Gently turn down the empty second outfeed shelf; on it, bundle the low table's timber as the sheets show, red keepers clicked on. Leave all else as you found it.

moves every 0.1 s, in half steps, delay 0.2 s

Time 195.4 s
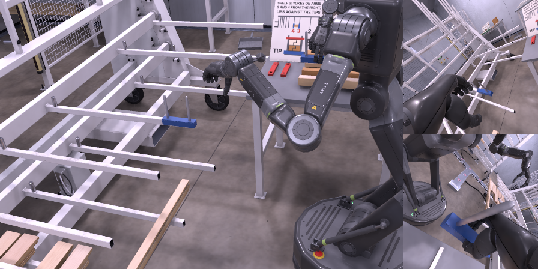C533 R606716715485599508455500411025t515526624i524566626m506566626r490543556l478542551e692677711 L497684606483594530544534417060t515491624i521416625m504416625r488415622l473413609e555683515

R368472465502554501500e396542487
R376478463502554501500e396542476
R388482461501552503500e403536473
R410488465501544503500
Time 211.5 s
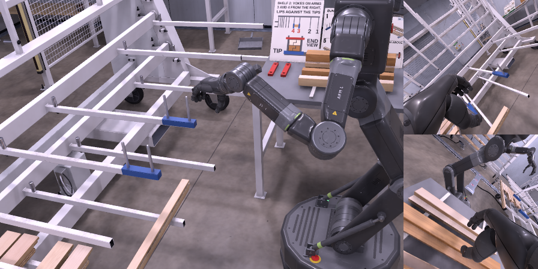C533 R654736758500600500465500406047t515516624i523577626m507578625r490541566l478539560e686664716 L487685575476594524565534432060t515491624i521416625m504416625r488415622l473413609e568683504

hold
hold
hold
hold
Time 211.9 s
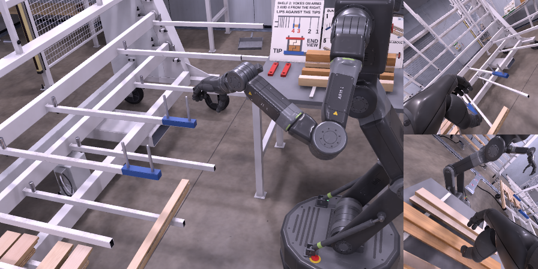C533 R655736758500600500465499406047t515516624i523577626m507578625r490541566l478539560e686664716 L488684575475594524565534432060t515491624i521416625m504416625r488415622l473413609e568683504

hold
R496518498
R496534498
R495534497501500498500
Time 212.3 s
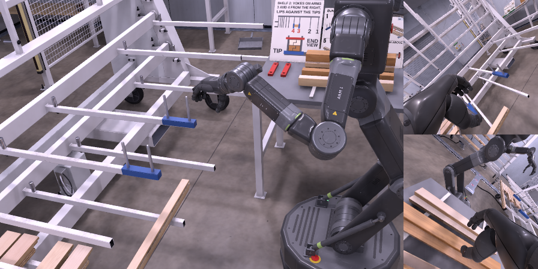C533 R655736758500600500465500406047t515516624i523577626m507578625r490541566l478539560e686664716 L488684575475594524565534432060t515491624i521416625m504416625r488415622l473413609e568683504

R496516500
R496504500
hold
hold
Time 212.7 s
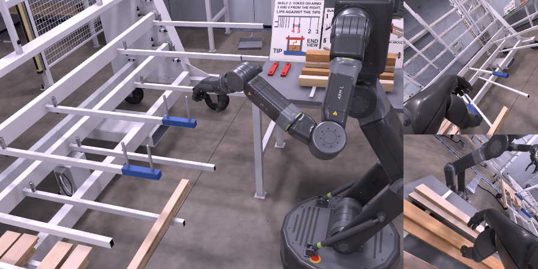C533 R654742758500600500465500406047t515516624i523577626m507578625r490541566l478539560e684667717 L488684575475594524565534432060t515491624i521416625m504416625r488415622l473413609e568683504

R498528499500502500500
R496558500
R496568500
R497556503
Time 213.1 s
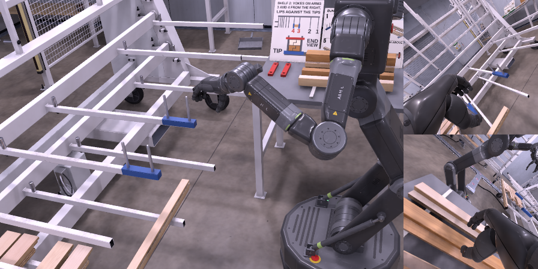C533 R654745758500600500465500406047t515516624i523577626m507578625r490541566l478539560e683667717 L488684575475594524565534432060t515491624i521416625m504416625r488415622l473413609e568683504

R499546502
R499538502
R498524499
R498510499t500503500i500497500m500497500
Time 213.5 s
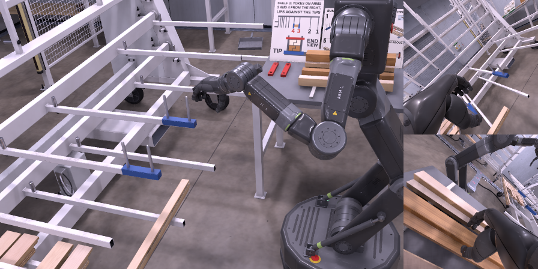C533 R654758758500600500464500407047t515516624i523577626m507578625r490541566l478539560e676674719 L488684575475594524565534432060t515491624i521416625m504416625r488415622l473413609e568683504

R498502499t500505500i500495500m500495500
Ri500494500m500495500
Rt499504500i500494500m500495500
Rt499504500i500494500m500495500
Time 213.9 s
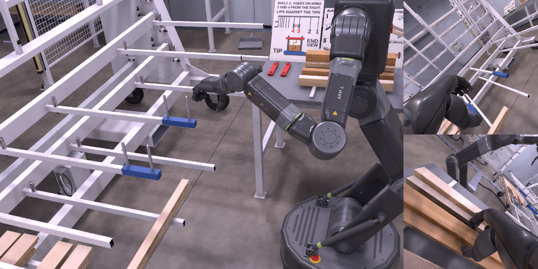C533 R654759758500600500464500407040t516519624i523573626m507574626r490541566l478539560e675675719 L488684575475594524565534432060t515491624i521416625m504416625r488415622l473413609e568683504

Ri500499500m500495500
Rt500504500m500499499
Rt501505499i500495499m500497499r500500499
Rt502517496i499489497m499491497r500500497l501501498
Rt503528491i498483495m499485494
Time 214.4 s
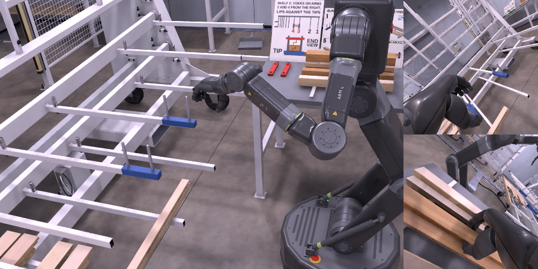C533 R654759758500600500464500407030t515524624i524569626m507569625r490541565l479539559e675675719 L488684575475594524565534432060t515491624i521416625m504416625r488415622l473413609e568683504

Rt503531489i498482495m499484494r500500497l501501497
Ri498482495m499484494r500500497
Rr500500497l500500498
R497498501r500500497l500500498
Rr500500497l500500498
hold
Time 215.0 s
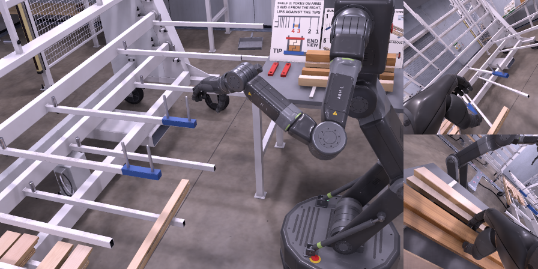C533 R654759758500600500464500407028t515525624i524568626m506568625r490541562l479540556e675675719 L488684575475594524565534432060t515491624i521416625m504416625r488415622l473413609e568683504

Rr500501497l500501498
hold
hold
R498492499r500501498l500501498
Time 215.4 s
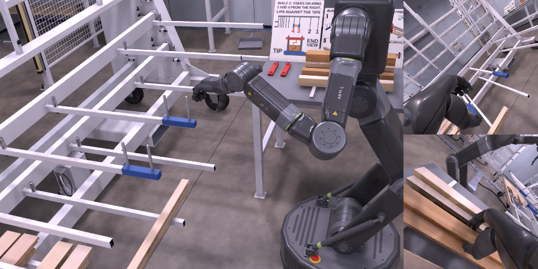C533 R654759758500600500464500407028t515525624i524568626m506568625r490541558l478541553e675675719 L488684575475594524565534432060t515491624i521416625m504416625r488415622l473413609e568683504

R498482499
R496454500
R490422502
R466394502500508500500
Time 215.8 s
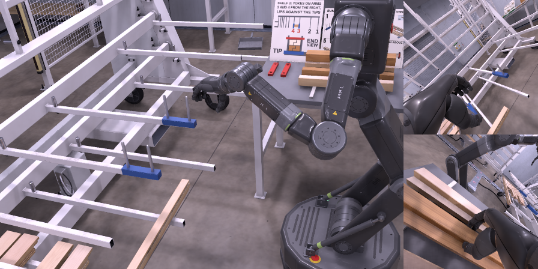C533 R654757758500600500464500407028t515525624i524568626m506568625r490542556l478542551e677673718 L488684576475594524565534432060t515491624i521416625m504416625r488415622l473413609e568683504

R436388499500516500500
R405398500500524500500e511478505
R390414500500530500500e495492511
R381428500500534500500e484500515
